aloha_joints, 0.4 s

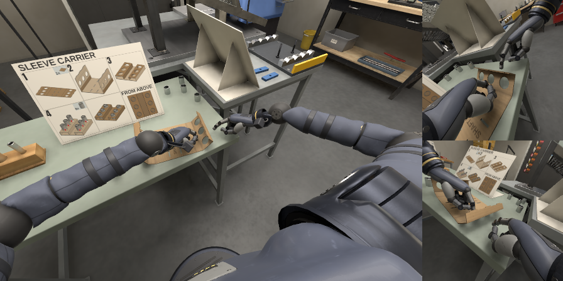R joints 1 73 -18 108 93 -32 -5, 480 -313 10, 4 40 -91, 94 30 18, 0, tips 33 78 95, 30 111 121, 6 41 64, -10 37 59, -22 37 54. L joints 66 12 -87 91 43 -45 48, 507 -157 8, -2 -25 -97, -71 68 -16, 0, tips 33 -78 95, 25 -90 126, 5 -40 64, -10 -38 59, -22 -37 55. Torso joints 678. Base. Camera 117 -37 534, 56 -30 -77, -48 -88 0
[1.148, 0.210, -1.521, 1.589, 0.743, -0.789, 0.843, 0.00, 0.033, -0.078, 0.095, 0.025, -0.090, 0.126, 0.005, -0.040, 0.064, -0.010, -0.038, 0.059, -0.022, -0.037, 0.055, 0.026, 1.271, -0.322, 1.887, 1.631, -0.566, -0.084, 0.00, 0.033, 0.078, 0.095, 0.030, 0.111, 0.121, 0.006, 0.041, 0.064, -0.010, 0.037, 0.059, -0.022, 0.037, 0.054, 0.678, 0.000, 0.000, 0.000]

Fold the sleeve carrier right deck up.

[1.170, 0.219, -1.493, 1.709, 0.649, -1.107, 1.075, 0.00, 0.033, -0.078, 0.094, 0.027, -0.101, 0.123, 0.005, -0.040, 0.064, -0.010, -0.037, 0.059, -0.022, -0.037, 0.055, 0.041, 1.253, -0.345, 1.895, 1.578, -0.564, -0.032, 0.00, 0.033, 0.078, 0.095, 0.029, 0.111, 0.121, 0.006, 0.041, 0.064, -0.010, 0.038, 0.058, -0.022, 0.037, 0.054, 0.678, 0.000, 0.000, 0.000]
